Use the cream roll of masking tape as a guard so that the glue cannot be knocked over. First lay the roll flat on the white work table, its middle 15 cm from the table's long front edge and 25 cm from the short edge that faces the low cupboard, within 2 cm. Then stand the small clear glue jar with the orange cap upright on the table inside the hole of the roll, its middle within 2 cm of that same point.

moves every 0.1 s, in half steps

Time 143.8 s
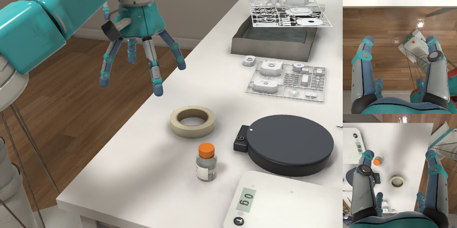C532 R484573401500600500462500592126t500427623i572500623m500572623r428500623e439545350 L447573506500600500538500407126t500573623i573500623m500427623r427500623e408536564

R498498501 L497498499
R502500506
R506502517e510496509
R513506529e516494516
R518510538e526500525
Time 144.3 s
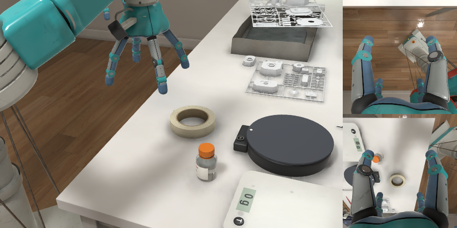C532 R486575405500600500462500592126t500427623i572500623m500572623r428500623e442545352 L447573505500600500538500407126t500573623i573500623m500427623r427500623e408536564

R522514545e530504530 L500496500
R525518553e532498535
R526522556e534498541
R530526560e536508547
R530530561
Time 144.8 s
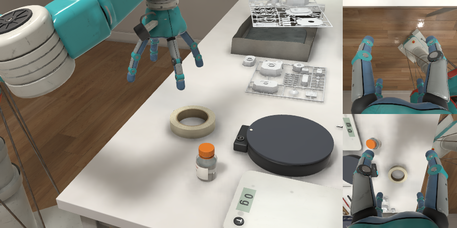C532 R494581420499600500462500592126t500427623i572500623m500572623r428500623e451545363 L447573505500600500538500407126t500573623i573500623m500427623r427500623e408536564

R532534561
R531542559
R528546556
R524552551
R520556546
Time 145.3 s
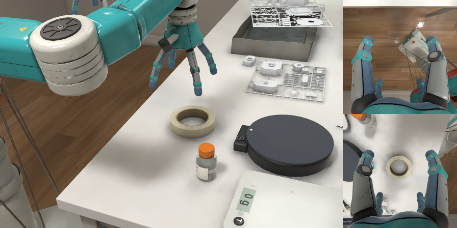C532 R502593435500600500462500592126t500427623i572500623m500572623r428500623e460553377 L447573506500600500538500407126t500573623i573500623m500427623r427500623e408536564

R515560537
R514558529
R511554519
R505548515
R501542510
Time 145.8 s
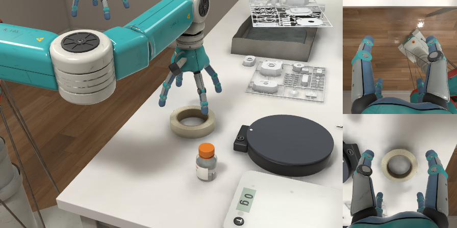C532 R506610442500600500462500592126t500427623i572500623m500572623r428500623e462561385 L447573506500600500538500407126t500573623i573500623m500427623r427500623e408536564

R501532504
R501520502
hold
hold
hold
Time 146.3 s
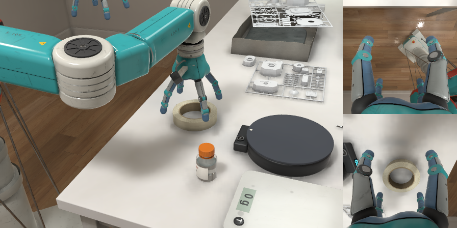C532 R506614443500600500462500592126t500427623i572500623m500572623r428500623e462564385 L447573506500600500538500407126t500573623i573500623m500427623r427500623e408536564

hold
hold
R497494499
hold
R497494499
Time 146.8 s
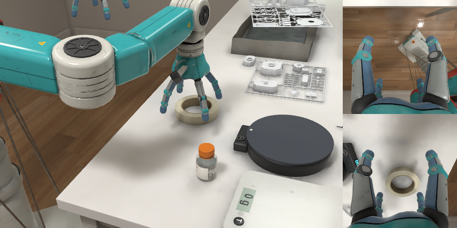C532 R506614443500600500462500592126t500427623i572500623m500572623r428500623e462564385 L447573506500600500538500407126t500573623i573500623m500427623r427500623e408536564

hold
hold
R501496510
R504498524
R506502536
R508504542
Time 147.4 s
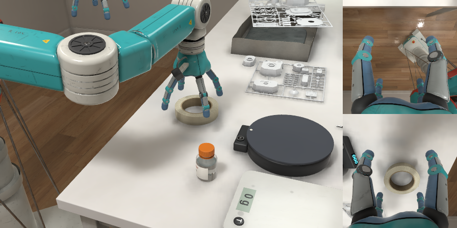C532 R507614447500600500462500592126t500427623i572500623m500572623r428500623e463564390 L447573506500600500538500407126t500573623i573500623m500427623r427500623e408536564

R508508542
R509512537
R507516525
R503516514
R498510505
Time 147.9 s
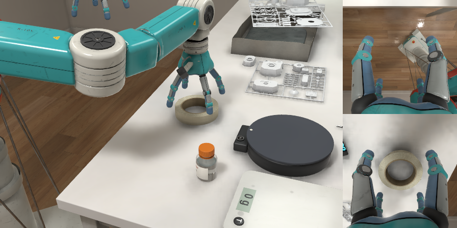C532 R509618456500600500462500592126t500427623i572500623m500572623r428500623e465566399 L447573506500600500538500407126t500573623i573500623m500427623r427500623e408536564

R498502501
hold
hold
R498508501
R498518501
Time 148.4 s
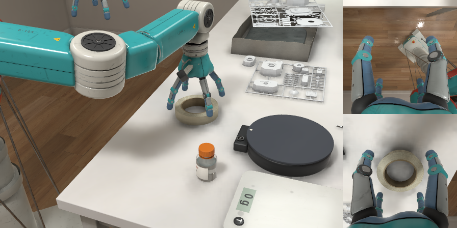C532 R509620456500600500462500592126t500427623i572500623m500572623r428500623e464567399 L447573506500600500538500407126t500573623i573500623m500427623r427500623e408536564

R498524501
R498522501
R497518499
R497512499
hold
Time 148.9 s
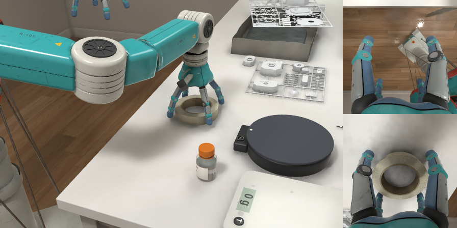C532 R509626456500600500462500592126t500427623i572500623m500572623r428500623e464570400 L447573505500600500538500407126t500573623i573500623m500427623r427500623e408536564

R500500500
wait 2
Rt500504500i496500500m500496500r504500500
Rt500512500i488500500m500488500r512500500
hold
Rt500510499i490500499m500490499r510500499
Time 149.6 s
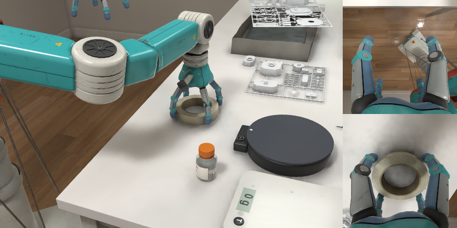C532 R509626456500600500462500592112t500437624i562500624m500563624r437500624e464570400 L447573506500600500538500407126t500573623i573500623m500427623r427500623e408536564

R497496499t500507500i496500500m500502500r504500500
Rt500500501m500497501
Rt500502502i488500502m500486502r512500502
Rt500508502i479500501m500477501r522500501
Rt500511502i477500501m500478501r524500501
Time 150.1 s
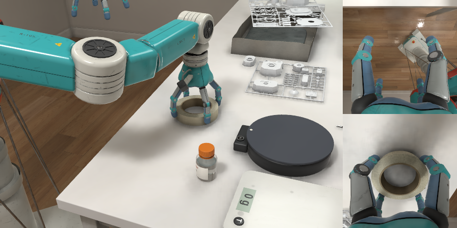C532 R509626456500600500462500592107t500440624i560500623m500560624r440500623e464570400 L447573506500600500538500407126t500573623i573500623m500427623r427500623e408536564

hold
Ri477500501
hold
Rt500511501i477499501r523499501
R498496501i477499501r523499501
R497486499e502488495
R496476495i477499501r523499501
R493468486i477499501r523499501
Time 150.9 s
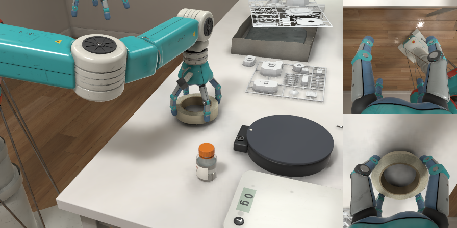C532 R509624456500600500462500592106t500440625i559500624m500559624r441500624e464568399 L447573506500600500538500407126t500573623i573500623m500427623r427500623e408536564

R487466475t500510501i477498501r523498501
R479468465i477498501r523498501
R473474459i477498500r523498500
R470480451i477498500r523498500
R471486447i477498500r523498500
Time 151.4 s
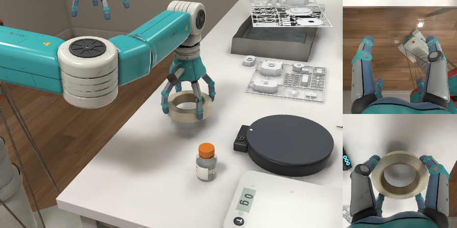C532 R504617448500600500462500592106t500440625i559500624m500559624r441500624e462565386 L447573506500600500538500407126t500573623i573500623m500427623r427500623e408536564

R470492445i477497500r523497500
R470498445i477497500r523497500
R473504448i477497500r523497500
R475512454i477497500r523497500
R478518461i477497500r523497500
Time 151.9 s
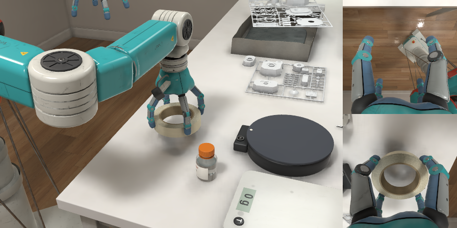C532 R496618432500600500462500592106t500440625i559500624m500559624r441500624e456564371 L447573505500600500538500407126t500573623i573500623m500427623r427500623e408536564

R482522468i477497500r523497500
R490522478i477496500r523496500
R494520489i477496500r523496500
R497510497i477496500r523496500
R497502499i477496500r523496500
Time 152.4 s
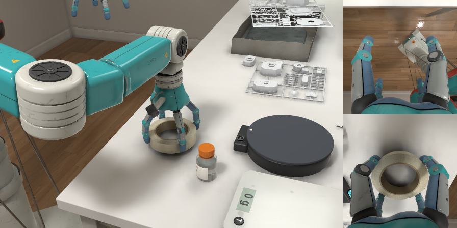C532 R494624427500600500462500592106t500440625i559500624m500559624r441500624e453566367 L447573506500600500538500407126t500573623i573500623m500427623r427500623e408536564

Ri477496500r523496500
Ri477496500r523496500
Ri477496500r523496500
R500498500i477495500r523495500
R500502500i477495500m500480501r523495500
R499502498i477495500r523495500
R497502499i477495500r523495500
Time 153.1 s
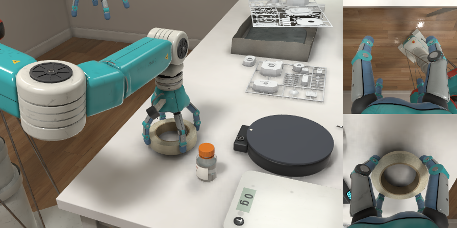C532 R494625427500600500462500592106t500440625i559500624m500559624r441500624e453566367 L447573506500600500538500407126t500573623i573500623m500427623r427500623e408536564

R499502498i477495500r523495500
Ri477495500r523495500
R497500499i477495500r523495500
R497502499t500511501i477495500m500481501r523495500
Ri477495500r523495500
R498496501i477495500r523495500
Ri477495500r523495500
Ri477494500r523494500
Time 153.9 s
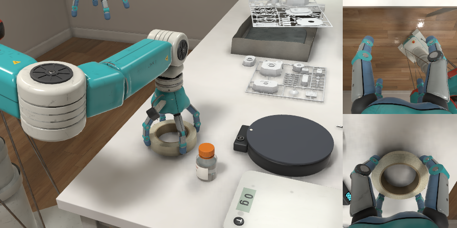C532 R494626427500600500462500592106t500440625i559500624m500560624r441500624e453566367 L447573506500600500538500407126t500573623i573500623m500427623r427500623e408536564

Ri477494500r523494500
Ri477494500r523494500
Ri477494500r523494500
R499498498t500506501i487497501m500490501r513497501
Rt500501500i499500500m500499500r501500500
Rt500499500i501500500m500501500r499500500
Rt500497500i502500500m500502500r498500500
Rt500496500i503500500m500503500r497500500
Rt500493499i507500500m500507500r493500500
Rt500492499i509500500m500508500r492500500
Rr493500500
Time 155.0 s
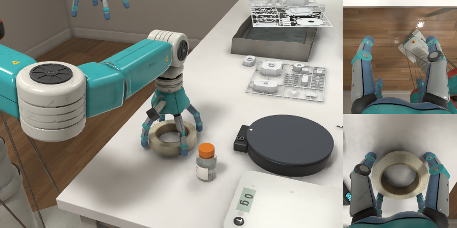C532 R494626427500600500462500592125t500431624i569500623m500569623r431500623e453566367 L447573506500600500538500407126t500573623i573500623m500427623r427500623e408536564

Rm500503500
hold
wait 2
R498490501
R498476501
R497462499
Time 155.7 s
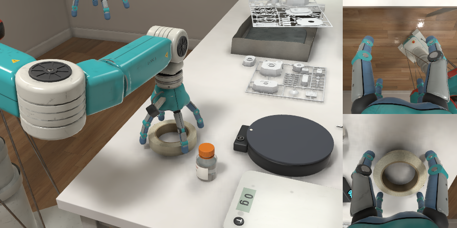C532 R494624427500600500462500592126t500429623i571500623m500571623r429500623e453566367 L447573506500600500538500407126t500573623i573500623m500427623r427500623e408536564

R495452498
R497450499
R498456501
R498470501
hold
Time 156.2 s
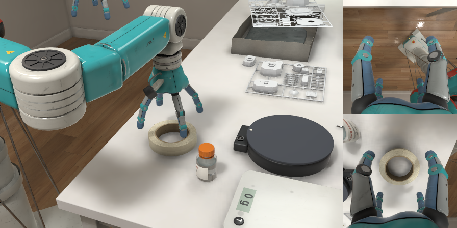C532 R493613427500600500462500592126t500429623i571500623m500571623r429500623e454561366 L447573506500600500538500407126t500573623i573500623m500427623r427500623e408536564

R499494498
hold
hold
R499488498t500507500i493500500m500493500r507500500
R501476496t500512500i489500500m500488500r512500500
R503468490i489500499
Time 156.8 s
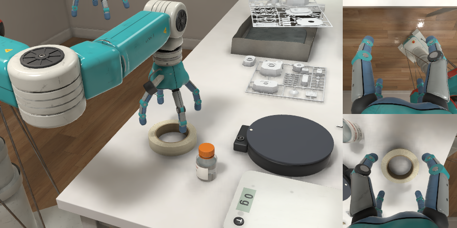C532 R494610426500600500462500592111t500438624i563500624m500562624r438500624e453560366 L447573506500600500538500407126t500573623i573500623m500427623r427500623e408536564

R507464483t500508499i490500499m500490499r510500499
R514464474t500506499i489500499m500489499r510500499
R520464467t500505500i488500500m500489500r511500500
R522468460t500505500i494500500m500495500r505500500
R524472453t500506500i495500500m500495500r505500500
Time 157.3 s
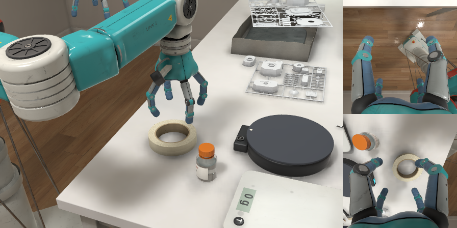C532 R499601418500600500462500592089t500447623i549500623m500550623r450500623e452555363 L447573506500600500538500407126t500573623i573500623m500427623r427500623e408536564

R524478449t500508500r504500500
R526482446t500500501i492500500m500492500r508500500
R527488446t500499500i499500500m500498500r502500500
R528492448t500502500
R525498451t500506499i494500499m500493499r507500499
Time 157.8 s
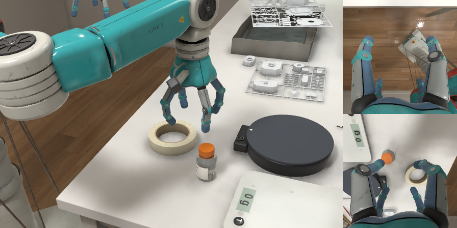C532 R506598403500600500462500592080t500452623i545500623m500545623r455500623e449552360 L447573505500600500538500407126t500573623i573500623m500427623r427500623e408536564

R522504454t500503500i501500500m500501500r499500500
R520510461
R516516469
R510520480
R504518488
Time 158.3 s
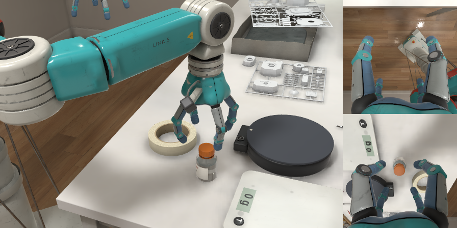C532 R511603395500600500462500592079t500453623i546500623m500546623r454500623e448553359 L447573505500600500538500407126t500573623i573500623m500427623r427500623e408536564

R501510496m500501500
hold
hold
hold
R497508499t500505500i495500500m500495500r505500500
R496522501
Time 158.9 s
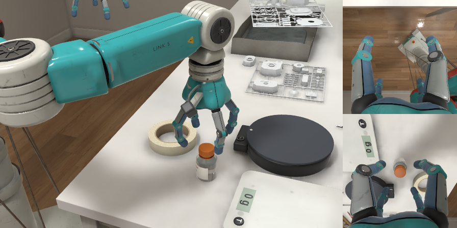C532 R511605395500600500462500592078t500454623i545500623m500545623r455500623e448554358 L447573506500600500538500407126t500573623i573500623m500427623r427500623e408536564

R496534501t500505500i495500500m500495500r505500500
R496540501t500505500i495500500m500495500r505500500
R495544498t500503500i497500500
R497544497t500507498i490500498m500490498r511500498e497512499
R497538497t500503500i497500500m500497500r503500500
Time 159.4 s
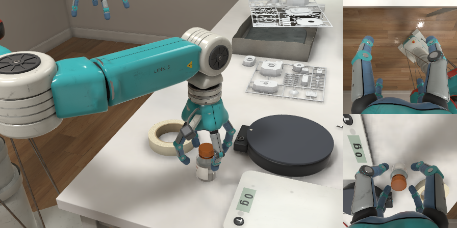C532 R510617395500600500462500592062t500462623i538500623m500538623r463500623e448558358 L447573505500600500538500407126t500573623i573500623m500427623r427500623e408536564

R497526499t500501500i500500501m500500501r499500500
R497514499t500498501i503500501m500503501
hold
Rt500499500r499500500
hold
Rt500503500i498500500m500498500r503500500
R500496500t500504499i494500499m500494499r505500499
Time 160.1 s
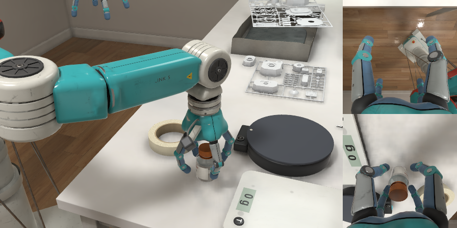C532 R510621394500600500462500592060t500464623i537500623m500537623r463500623e448560358 L447573505500600500538500407126t500573623i573500623m500427623r427500623e408536564

R503496501t500503500i497500500m500497500r503500500
Rt500510500i490500500m500490500r509500500
Rt500511500i489500500m500489500r511500500
Rt500512500i488500500m500488500r511500500
Rt500505500i495500500m500495500r509500500
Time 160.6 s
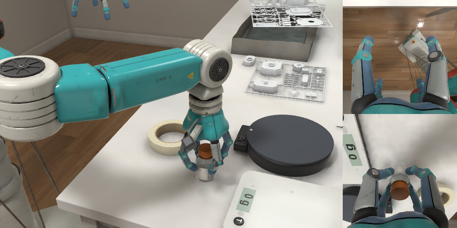C532 R511621395500600500462500592037t500475624i525500623m500526624r473500623e448560359 L447573505500600500538500407126t500573623i573500623m500427623r427500623e408536564

Rt500499500m500501500r498500500
Rt500505498i494500498m500493497r506500498
Rt500510496i488500495m500486494r512500495
Rt500513495i483500493m500481493r518500493
Rt500508497i489500496m500487496r512500496
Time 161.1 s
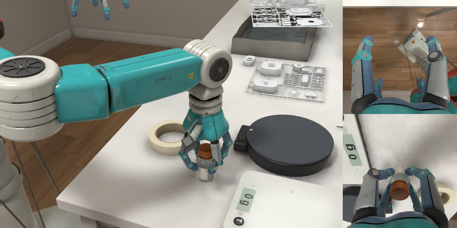C532 R511621395500600500462500592035t500476623i523500623m500525623r474500623e448560359 L447573506500600500538500407126t500573623i573500623m500427623r427500623e408536564

hold
hold
R498488501
R496480501
R496470506
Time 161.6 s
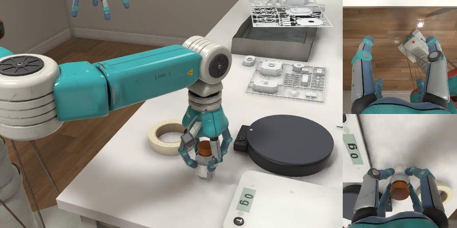C532 R511619395500600500462500592036t500476623i524500623m500525623r474500623e448559359 L447573505500600500538500407126t500573623i573500623m500427623r427500623e408536564

R493464511
R490460519
R486462526t500510496i487500495m500485494r514500495
R482464534t500511495i485500493m500483493r516500493
R479468537t500512495
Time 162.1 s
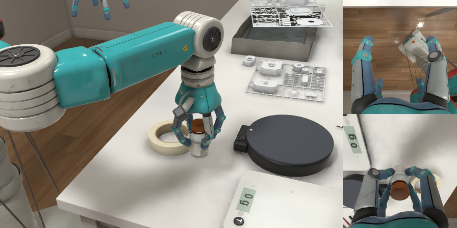C532 R507609402500600500462500592035t500476623i523500623m500525623r475500623e448556359 L447573505500600500538500407126t500573623i573500623m500427623r427500623e408536564

R475474543
R474478547
R473482550
R473488550
R472492548
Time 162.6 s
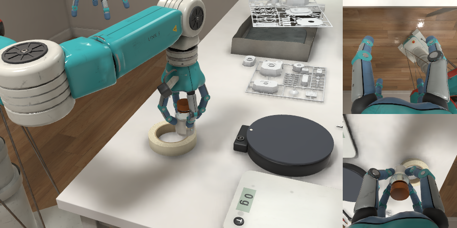C532 R501605415500600500462500592035t500476623i523500623m500525623r475500623e451556362 L447573505500600500538500407126t500573623i573500623m500427623r427500623e408536564

R474496545
R475504543
R478510540
R482516532
R486518522
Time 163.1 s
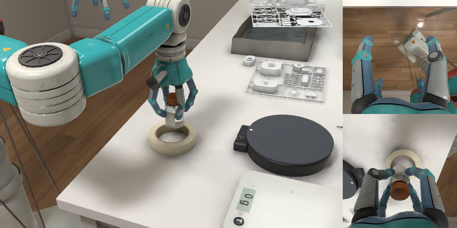C532 R495609425500600500462500592035t500476623i523500623m500525623r475500623e453559366 L447573506500600500538500407126t500573623i573500623m500427623r427500623e408536564

R490518514
R494516506e500502500
R496508501
R498500501
hold
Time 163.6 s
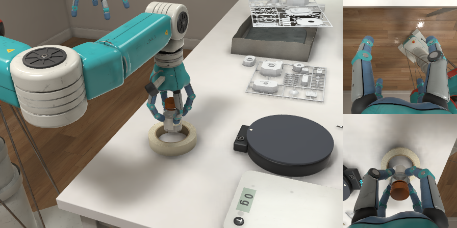C532 R494612427500600500462500592035t500476623i523500623m500525623r475500623e454560367 L447573505500600500538500407126t500573623i573500623m500427623r427500623e408536564

hold
Ri485500494m499483493
R497500499
R497506499
R497510499m499483493
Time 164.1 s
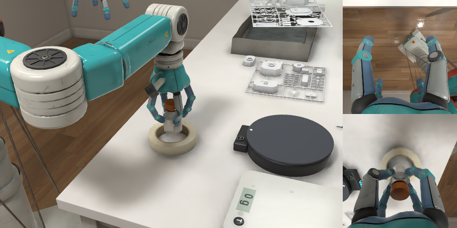C532 R494613427500600500462500592035t500476623i523500623m500525623r475500623e454561367 L447573506500600500538500407126t500573623i573500623m500427623r427500623e408536564

R496510499m499483493
R496508499m499483493
R497508499m499483493
R497508499m499483493
R498508501m499483493
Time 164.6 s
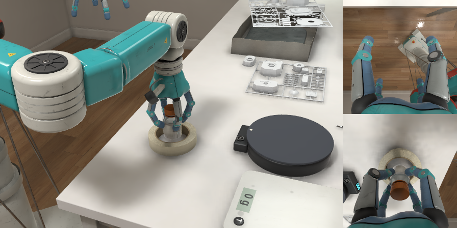C532 R494617427500600500462500592035t500476623i523500623m500525623r475500623e453562367 L447573506500600500538500407126t500573623i573500623m500427623r427500623e408536564

R498508501m499483493
R497508499m499483493
R497508499m499483493
R496506501m499483493
R498504501m499483493
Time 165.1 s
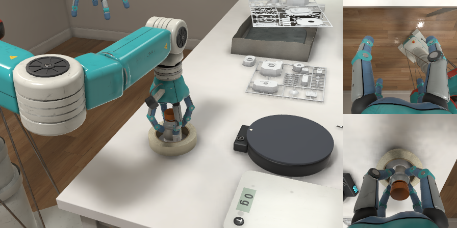C532 R494619427500600500462500592035t500476623i523500623m500525623r475500623e453564367 L447573506500600500538500407126t500573623i573500623m500427623r427500623e408536564

R497502499m498483493
R499502498m498483493
R499500498m498483493
R498500501m498483493
R498500501m498483493
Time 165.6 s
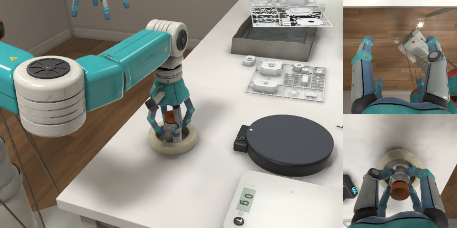C532 R494621427500600500462500592035t500476623i523500623m500525623r475500623e453564367 L447573505500600500538500407126t500573623i573500623m500427623r427500623e408536564

Rm498483493
R499500498m498483493
Rm498483493
R498496501m498483493
Rm498483493
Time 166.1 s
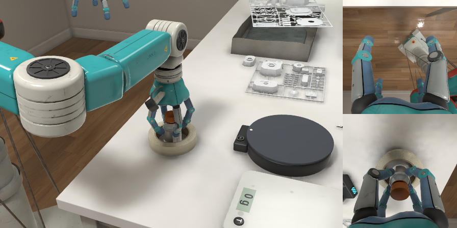C532 R494621427500600500462500592035t500476623i523500623m500525623r475500623e453564367 L447573505500600500538500407126t500573623i573500623m500427623r427500623e408536564

Rm498483493
Rm498483493
Rm498483493
Rm498483493
R499498498t500509497i489500496m499487495r512500496
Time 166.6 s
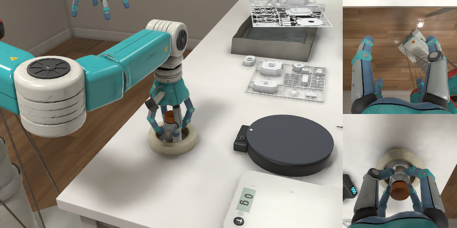C532 R494621427500600500462500592035t500476623i523500623m500525623r475500623e453564367 L447573506500600500538500407126t500573623i573500623m500427623r427500623e408536564

Rt500503499i496500499m499495499r504500499
Rt500499500i501500500m500501500r499500500
Rt500498500i502500500m500502500r498500500
Rt500497500i503500500m500503500r497500500
Rt500496500i504500500m500504500r496500500
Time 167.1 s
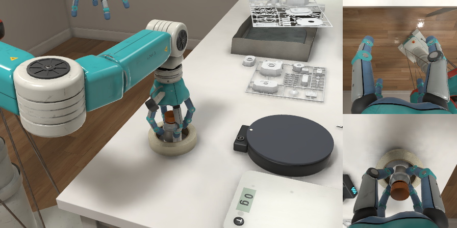C532 R494621427500600500462500592041t500473623i526500623m500528623r472500623e453564367 L447573506500600500538500407126t500573623i573500623m500427623r427500623e408536564

Rt500488500i512500500m500511500r488500500
Rt500488500i513500500m500511500
hold
hold
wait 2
R498494501t500497500i503500500m500503500r497500500
